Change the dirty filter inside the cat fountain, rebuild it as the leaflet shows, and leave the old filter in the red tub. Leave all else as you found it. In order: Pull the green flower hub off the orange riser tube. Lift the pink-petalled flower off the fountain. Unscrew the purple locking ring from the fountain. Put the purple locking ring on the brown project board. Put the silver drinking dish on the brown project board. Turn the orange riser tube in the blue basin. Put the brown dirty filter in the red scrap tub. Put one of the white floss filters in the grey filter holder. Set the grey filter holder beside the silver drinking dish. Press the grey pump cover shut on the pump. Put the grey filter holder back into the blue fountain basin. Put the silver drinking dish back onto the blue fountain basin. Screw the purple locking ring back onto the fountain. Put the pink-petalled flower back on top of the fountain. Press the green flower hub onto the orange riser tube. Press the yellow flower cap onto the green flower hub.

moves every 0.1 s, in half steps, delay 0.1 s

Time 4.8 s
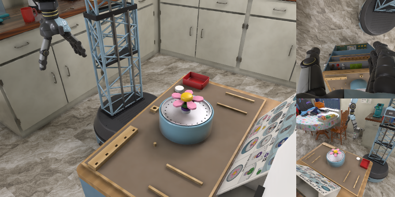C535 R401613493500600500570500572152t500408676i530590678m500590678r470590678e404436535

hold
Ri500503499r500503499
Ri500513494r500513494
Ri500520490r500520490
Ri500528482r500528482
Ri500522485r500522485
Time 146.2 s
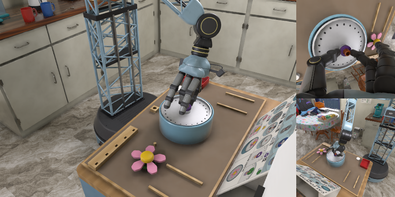C535 R530635432478593469445462425026t500474675i530595676m500522677r470594676e461500490

hold
Rm500479492
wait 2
Rt500519493i500501500m500474490r500501500
R500500500502500500500t500527489m500464482
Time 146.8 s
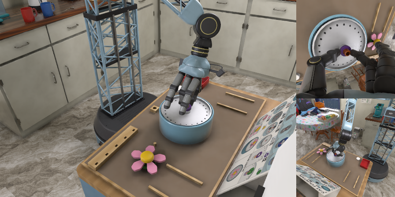C535 R530635432478593469445462425025t500474676i530595676m500522677r470595676e461500490

Rt500528488m500462481
R498500500t500529488i500499500m500462481
R498498500500500500500r500499500
Rt500527489m500461480
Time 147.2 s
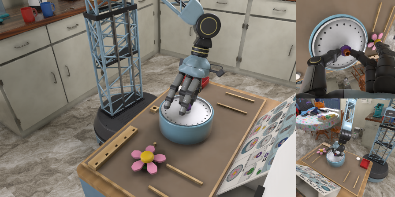C535 R530635433478593471445463425023t500476675i530595676m500522677r470595676e461500490

R498500500500500498500t500526489
R498500500
Rm500460479
R500500500500500500500
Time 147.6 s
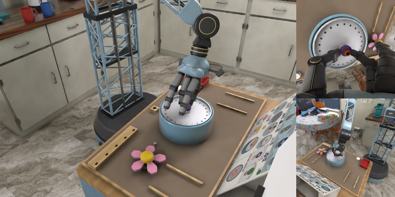C535 R530634433479593471445464425023t500476675i530595676m500522677r470594676e460500490

hold
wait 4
Rt500513495m500479491
Rt500499500m500499500
Rm500501500
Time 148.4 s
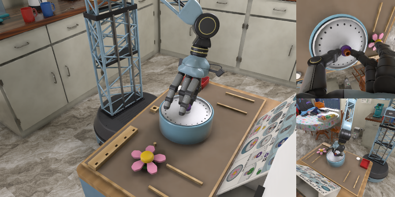C535 R530635433479594471445465425023t500476675i530595676m500522677r470594676e460500490

hold
Rt500500499m500501500
Rt500499500
Rt500495500i500502499m500504500r500502499
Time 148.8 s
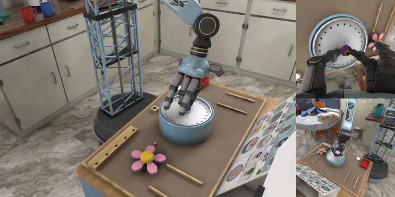C535 R530635433479593471445464425028t500474675i530595676m500525678r470594676e460500490

Rt500490501i500515492m500510500r500515492
Rt500488501i500517491m500510500r500520489
Rt500492501i500517490m500507500r500520488
Rt500497500i500516489r500516488
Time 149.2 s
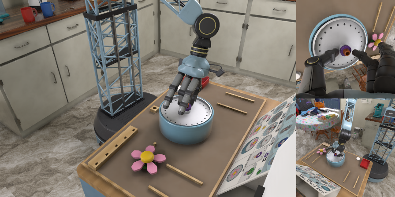C535 R530635433479593471445464425046t500465676i530608669m500533678r470610668e460500490

Ri500513490r500511491
Ri500510492r500508494
hold
hold
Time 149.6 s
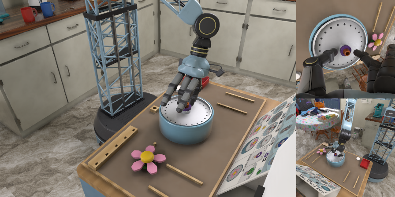C535 R530635433479593471445464425048t500463676i530623658m500535678r470624657e460500490

R500500498504500499500
R498500498507500495500
R496500497512500492500
R496502497512500490500
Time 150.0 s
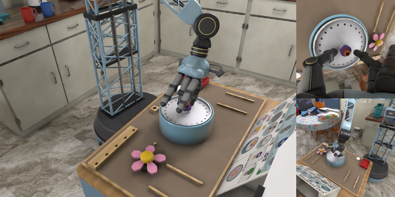C535 R530635432481595474444468424048t500463676i530624657m500535678r470624657e458501490

R498502498514500490500
R499504496514500490500
R497504495514500488500
R496504497514500488500
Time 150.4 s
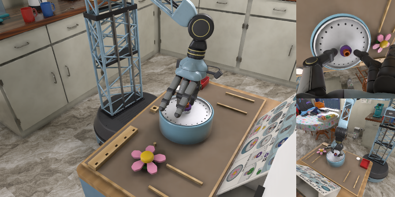C535 R530635432487598484442479421048t500463676i530624657m500535678r470624657e453505491

R494504497514500488500
R499504496514500488500
R499506496512500490500
R498504498509500494500
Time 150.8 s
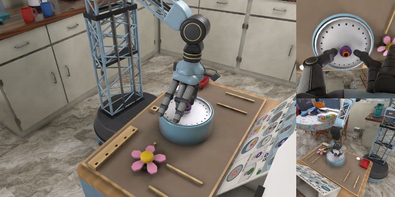C535 R529636431495600494441492419048t500463676i530624657m500535678r470624657e449510491

R498500500505500497500
hold
hold
hold
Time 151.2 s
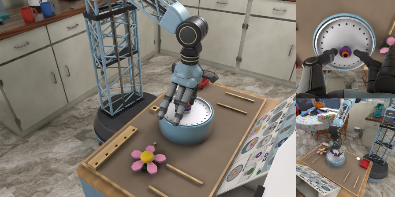C535 R529637431497600497441496419048t500463676i530624657m500535678r470624657e448511491

hold
R502500498m500499500
Rt500503500i500499501m500495499
Rt500501500i500501499m500499500
R502500500t500502500i500500499m500498500
Rt500505499i500498501m500493499r500498502
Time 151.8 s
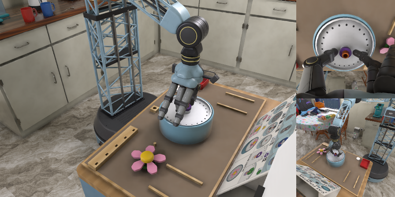C535 R529637431497600497441496419045t500465676i530624658m500533678r470624657e448511491

Rt500503500i500501499m500497500r500500499
Rt500504500m500496500
Rt500504501m500497501
Rt500504500m500496500
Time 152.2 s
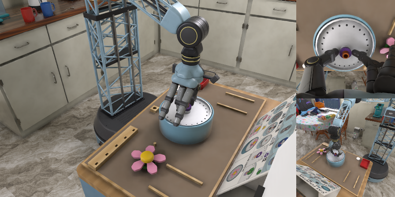C535 R529637431497600497441496419036t500469676i530625656m500528678r470620661e448511491

Rt500501500m500499500
Rt500503499i500497502m500494498r500504497
Rt500507498i500493506m500489496r500500499
Rt500509497i500493506m500486495r500495504
Ri500492506m500487496r500492506
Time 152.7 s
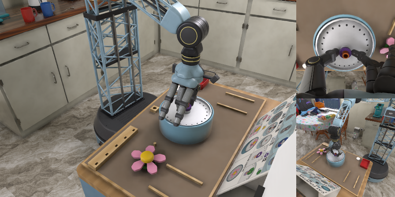C535 R529637431497600497441496419033t500470676i530621660m500526677r470620661e448511491

Rt500510497i500492506m500487496r500492506
Ri500492506r500492506
Rt500509498i500492505r500492505
Ri500492505r500492505
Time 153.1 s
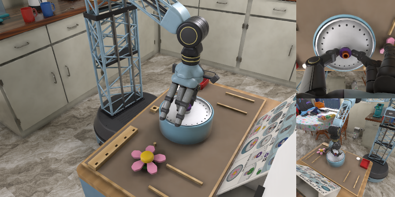C535 R529637431497600497441496419032t500471675i530612667m500526677r470611668e448511491

Ri500492505r500494504
Ri500492505r500493504
R500498500i500492504
R500496500i500493504r500498501
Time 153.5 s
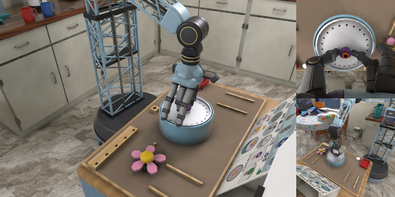C535 R529637431497600497441496419032t500471676i530602673m500526677r470602673e448511491

R500494500i500494503r500498501
hold
R500496502
R500496502
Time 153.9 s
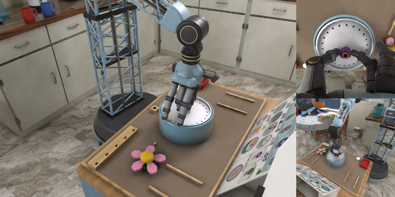C535 R529636431497600497441496419032t500471676i530596676m500526677r470600675e448510491

hold
hold
hold
hold
hold
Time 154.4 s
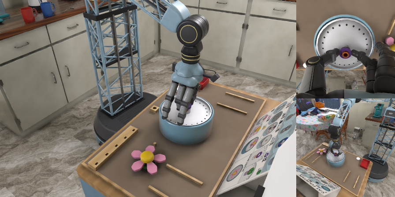C535 R529636431497600497441496419032t500471676i530595676m500526677r470600675e448510491

R500496500
R500490500
R500484500
R500482500
R500482500
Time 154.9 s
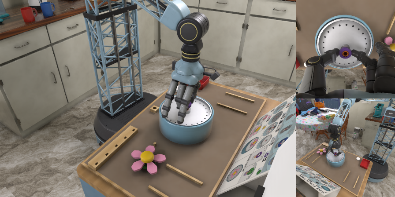C535 R529633431497600496441496419032t500471676i530595676m500526677r470600675e447508491

R500480500
R500478500
R500478502
R493478507
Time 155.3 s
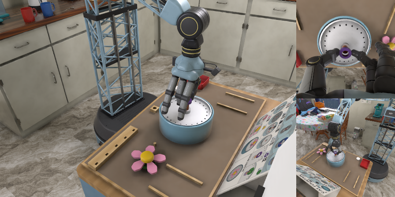C535 R529629431497600496441496419032t500471676i530595676m500526677r470600675e447506491

R485480514
R476480520
R473484526e464484508
R470490529
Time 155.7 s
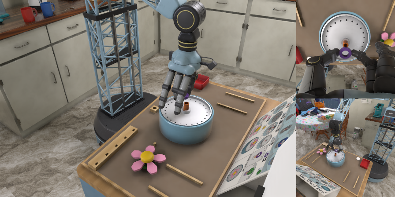C535 R525625435497600496441495419032t500471676i530595676m500526677r470599675e441501493

R466498533
R461502536
R456504541502500500500
R456506543
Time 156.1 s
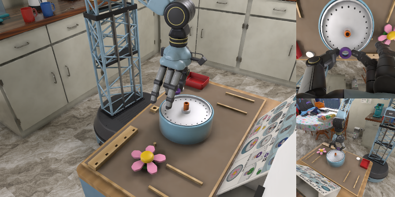C535 R517625442497600496441495419032t500471676i530595676m500526677r470599675e433498495

R454506543
R456508541
R459510539
R461520538e461502513
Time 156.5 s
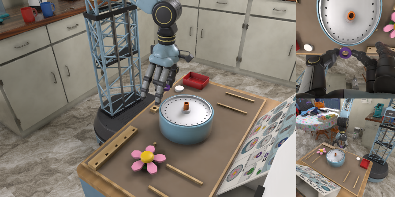C535 R508627450497600496441496419032t500471676i530595676m500526677r470599675e424495498

R464528534
R466540531
R473548528
R478554521
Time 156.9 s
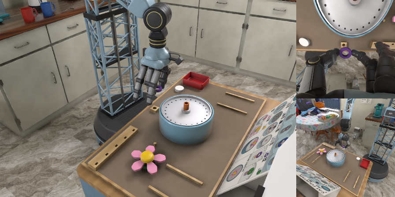C535 R502634457497600497441496419032t500471676i530595676m500526677r470599675e419497499

R486554512
R493552505e501538496
R499550504
R500544502
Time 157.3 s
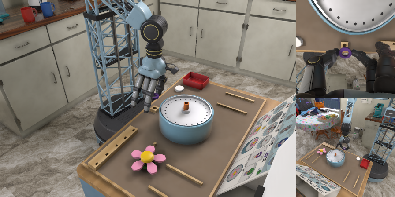C535 R500645458497600497441496419032t500471676i530595676m500526677r470599675e419505499

R500542502
R500538500
R500534500
R500520500
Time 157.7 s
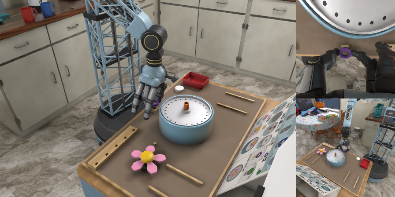C535 R500653459497600497441496419032t500471676i530595676m500526677r470599675e421510498

Rt500510497i500499500m500488497r500499500
hold
hold
Rt500509497m500487496r500497501
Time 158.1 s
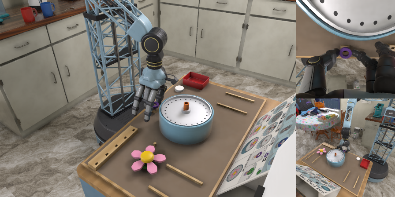C535 R500654458497600497441496419032t500472675i530594676m500526678r470598675e421511498

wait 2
R502502502
R502506502
R501510504
R502510502
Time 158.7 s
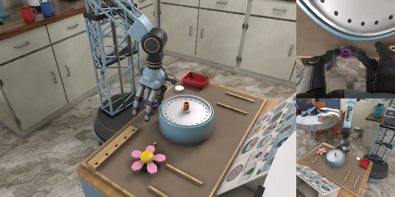C535 R500655459497600497441496419032t500472675i530594676m500526678r470596676e421511498

R502508500
R500506500
R500506500
R500504500
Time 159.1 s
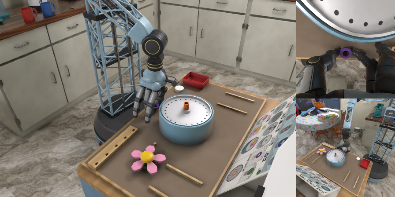C535 R500657459497600497441496419032t500472675i530594676m500526678r470596676e422512497

hold
R500502500
R500504500
R500504500
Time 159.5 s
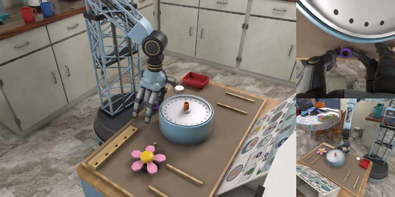C535 R500657459497600497441496419032t500472675i530594676m500526678r470596676e422513497

R500500500
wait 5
Rt500507498m500489497r500499500
Rt500503499m500496499
Rt500499500m500501500r500501500
Rr500501500
Rt500499500
Rt500499500m500501500
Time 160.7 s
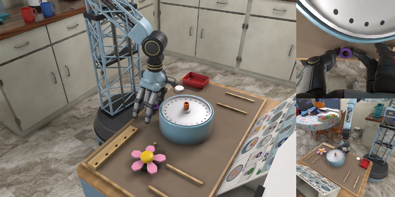C535 R500657459497600497441496419036t500470675i530594676m500529678r470596676e422513497

Rt500497500m500502500
Rt500493500i500509496m500507500r500508496
Rt500491500i500517491m500508500r500517490
Rt500494500i500517491m500506500r500519489
Ri500516489r500518488
Ri500515489r500513490
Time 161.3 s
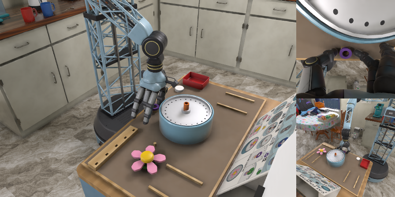C535 R500657459497600497441496419051t500462675i530610668m500536678r470613667e422513497

Ri500512491r500509493
Ri500508494
Rr500503497
Ri500501499
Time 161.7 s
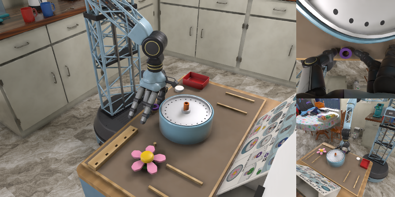C535 R500657459497600497441496419051t500462675i530624658m500536678r470624658e422513497

hold
hold
Rt500493503i500496503m500507502r500497503
Rt500476506i500486511m500522505r500486511
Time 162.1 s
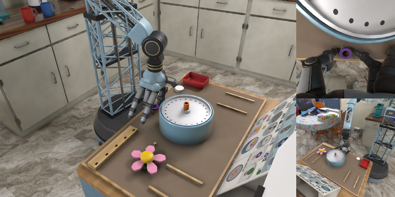C535 R500657459497600497441496419053t500461676i530624658m500537678r470624657e422513497

Rt500459504i500477516m500542503r500475517
Rt500452499i500472517m500544499r500471518
Rt500462496i500478512m500529497r500478512
Rt500481496m500517496
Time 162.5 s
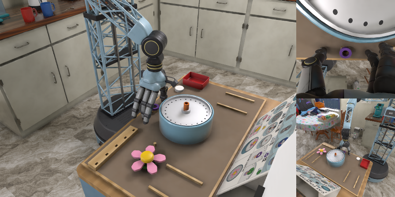C535 R500657459498600497441496419144t500416679i530596676m500583681r470596676e422513497

Rt500490496
Rt500496497
R500498500t500498498i500497500m500501499r500498500
R500486500i500499500r500499500
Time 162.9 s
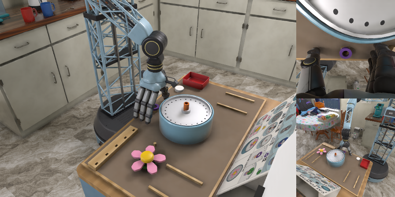C535 R500657459497600497441496419152t500409676i530590678m500590679r470590678e422513497

R500472500t500503502i500497501m500498501r500497501
R500460500t500503500i500499500m500498500r500498500
R500456502t500506500i500495500m500495500r500495500
R502448500t500508499i500492499m500492499r500492499
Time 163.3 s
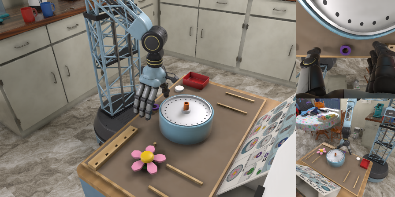C535 R500650459497600497441496419151t500412677i530587679m500587679r470587679e421507498

R502442498502500498500t500509499i500490499m500491499r500491499
R505436495503500496500t500509499i500490499m500490499r500490499e482466509
R507436493505500497500t500508500i500490500m500490500r500490500
R510440488t500507500i500490500m500489500r500489500
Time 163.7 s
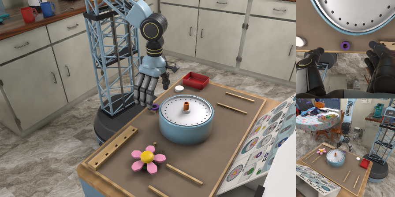C535 R501638458499600498441498419128t500423676i530574678m500574678r470574678e418499499

R517446483504500499500t500506500i500489500m500489500r500489500
R527454474502500498500t500506500i500488500m500489500r500489500
R537460462t500507499i500488500m500489500r500489500
R546470455t500508499i500488500m500488500r500488500
